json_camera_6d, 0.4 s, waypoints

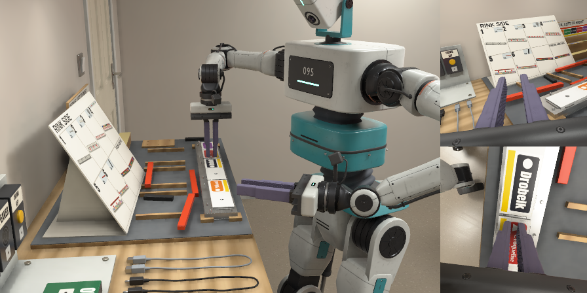R -28 21 1636, 1 96 28, -100 4 -8, 11. L 55 90 1115, -94 -9 32, 33 -27 90, 24. Base. Camera 531, -1 -96 -28
{"right": {"position": [-0.028, 0.021, 1.636], "rotation": [0.088, 0.282, -0.955, -0.996, 0.036, -0.081], "gripper": 0.011}, "left": {"position": [0.055, 0.090, 1.115], "rotation": [-0.010, -0.959, -0.285, 0.333, -0.271, 0.903], "gripper": 0.024}, "base": [0.000, 0.000, 0.000]}

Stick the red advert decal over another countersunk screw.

{"right": {"position": [-0.032, 0.007, 1.671], "rotation": [0.087, 0.278, -0.957, -0.996, 0.037, -0.079], "gripper": 0.011}, "left": {"position": [0.054, 0.090, 1.115], "rotation": [-0.012, -0.958, -0.285, 0.333, -0.273, 0.903], "gripper": 0.024}, "base": [0.000, 0.000, 0.000]}
